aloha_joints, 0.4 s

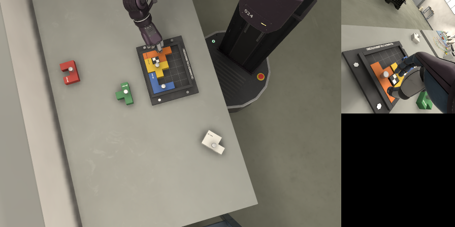R joints 89 86 -106 119 110 -49 -59, 362 -262 90, 6 -3 -100, 22 98 -2, 33, tips 13 17 104, 17 62 105, 4 63 105, -7 27 57, -16 28 52. Torso joints 638. Base. Camera 672 72 1130, -13 -10 -99, -63 78 0
[1.554, 1.503, -1.850, 2.076, 1.925, -0.855, -1.025, 0.41, 0.013, 0.017, 0.104, 0.017, 0.062, 0.105, 0.004, 0.063, 0.105, -0.007, 0.027, 0.057, -0.016, 0.028, 0.052, 0.638, 0.000, 0.000, 0.000]

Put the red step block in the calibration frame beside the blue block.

[1.555, 1.501, -1.850, 2.080, 1.920, -0.855, -1.016, 0.41, 0.013, 0.017, 0.104, 0.017, 0.062, 0.105, 0.004, 0.063, 0.105, -0.007, 0.027, 0.057, -0.016, 0.028, 0.052, 0.638, -0.044, -0.075, 0.145]
